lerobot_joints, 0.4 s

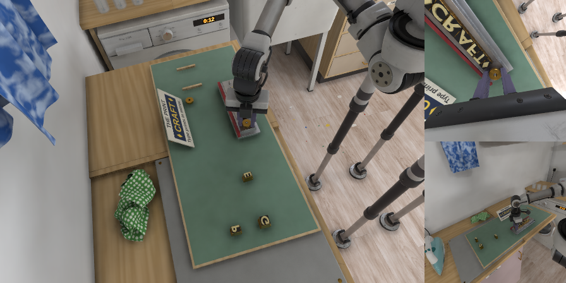R joints 81 109 -92 132 -77 76 163, 583 -90 926, 0 0 -100, -91 42 0, 25. Torso joints 631. Base. Camera 760 387 1624, -7 -53 -84, -96 26 -8
{"j1.pos": 81.3, "j2.pos": 109.1, "j3.pos": -91.8, "j4.pos": 132.0, "j5.pos": -76.7, "j6.pos": 76.1, "j7.pos": 163.3, "grip.pos": 23, "t1.pos": 631.1, "forward.pos": 0.0, "left.pos": 0.0, "turn_left.pos": 0.0}

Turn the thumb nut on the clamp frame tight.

{"j1.pos": 81.3, "j2.pos": 109.2, "j3.pos": -91.7, "j4.pos": 132.0, "j5.pos": -76.8, "j6.pos": 76.1, "j7.pos": 163.3, "grip.pos": 36, "t1.pos": 631.1, "forward.pos": 0.0, "left.pos": 0.0, "turn_left.pos": 0.0}
